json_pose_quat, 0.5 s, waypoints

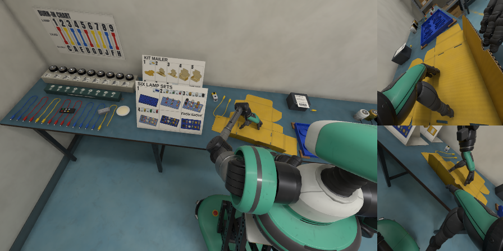R 285 -8 832, -7 13 -99, 95 30 -2, 96, tips 15 -37 106, 26 139 101, 3 146 109, -16 140 103, -37 121 87. L 532 23 814, 0 -3 -100, -14 99 -3, 96, tips 16 13 122, 21 -106 124, 4 -109 124, -13 -107 122, -28 -104 102. Base. Camera -172 385 1746, 58 4 -82, 13 -99 5
{"right": {"position": [0.285, -0.008, 0.832], "rotation": [0.065, -0.590, -0.804, -0.034], "gripper": 0.096, "thumb": [0.015, -0.037, 0.106], "index": [0.026, 0.139, 0.101], "middle": [0.003, 0.146, 0.109], "ring": [-0.016, 0.140, 0.103], "little": [-0.037, 0.121, 0.087]}, "left": {"position": [0.532, 0.023, 0.814], "rotation": [0.001, -0.068, 0.998, -0.014], "gripper": 0.096, "thumb": [0.016, 0.013, 0.122], "index": [0.021, -0.106, 0.124], "middle": [0.004, -0.109, 0.124], "ring": [-0.013, -0.107, 0.122], "little": [-0.028, -0.104, 0.102]}, "base": [0.000, 0.000, 0.000]}

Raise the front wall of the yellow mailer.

{"right": {"position": [0.262, -0.076, 0.827], "rotation": [0.068, -0.590, -0.804, -0.031], "middle": [0.004, 0.148, 0.108]}, "left": {"position": [0.528, 0.025, 0.803], "rotation": [-0.006, -0.066, 0.998, -0.003], "gripper": 0.089, "thumb": [0.017, 0.005, 0.124], "middle": [0.006, -0.096, 0.127]}}
